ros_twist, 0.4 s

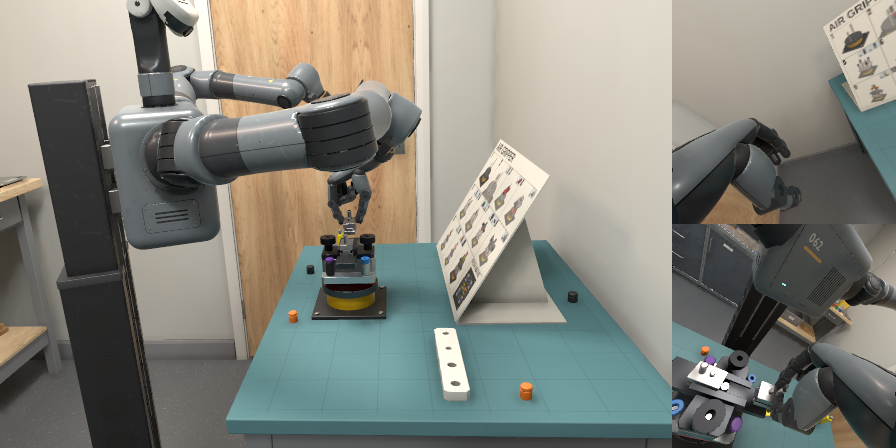R 387 -109 160, 0 0 -100, -80 59 0, 9, tips 17 28 123, 25 61 125, 6 45 64, -14 43 56. L 514 289 225, 0 0 -100, -100 1 0, 41, tips 17 -18 124, 26 -76 125, 6 -76 125, -13 -40 66. Base. Camera 58 -1152 467, 26 92 -28, 95 -29 -6

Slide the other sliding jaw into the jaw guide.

right_twist: {linear: {x: 0.001, y: 0.000, z: -0.033}, angular: {x: 0.00, y: 0.00, z: 0.03}}
right_gripper: {position: 0.000}
right_thumb: {thumb_x: 0.000, thumb_y: 0.000, thumb_z: 0.000}
right_index: {index_x: 0.000, index_y: 0.000, index_z: 0.000}
right_middle: {middle_x: 0.000, middle_y: 0.000, middle_z: 0.000}
right_ring: {ring_x: 0.000, ring_y: 0.000, ring_z: 0.000}
left_twist: {linear: {x: 0.000, y: 0.000, z: 0.000}, angular: {x: 0.00, y: 0.00, z: 0.00}}
left_gripper: {position: 0.041}
left_thumb: {thumb_x: 0.000, thumb_y: 0.000, thumb_z: 0.000}
left_index: {index_x: 0.000, index_y: 0.000, index_z: 0.000}
left_middle: {middle_x: 0.000, middle_y: 0.000, middle_z: 0.000}
left_ring: {ring_x: 0.000, ring_y: 0.000, ring_z: 0.000}
cmd_vel: {linear: {x: 0.000, y: 0.000}, angular: {z: 0.000}}
